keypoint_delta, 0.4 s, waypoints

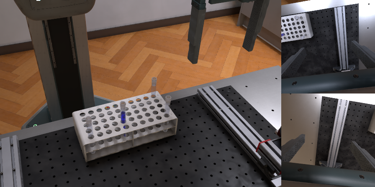R -308 346 329, 0 100 0, 93 0 37, 128. L 177 322 543, 0 100 0, 93 0 37, 128. Camera 555, 1 63 77, 100 -2 0

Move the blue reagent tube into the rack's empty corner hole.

L486501507473501474532500502
